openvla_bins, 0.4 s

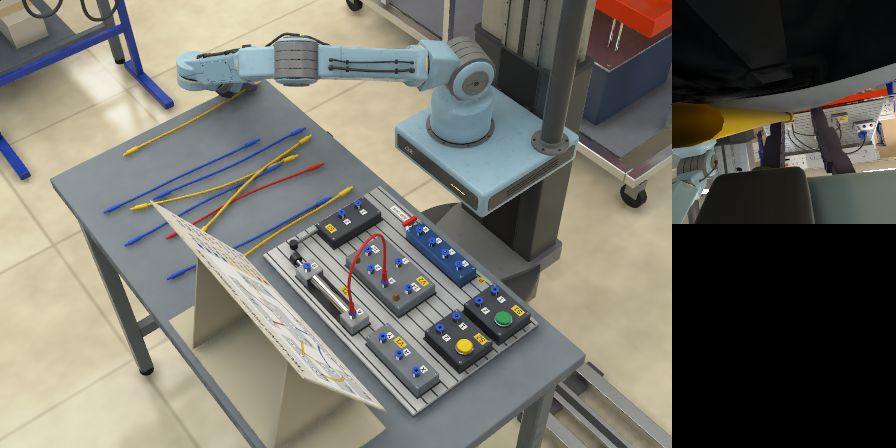R -216 -354 2205, 63 5 78, -63 -55 55, 28. Base. Camera 1398, -5 -67 -74

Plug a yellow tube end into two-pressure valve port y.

128 128 128 128 128 128 0 128 128 128
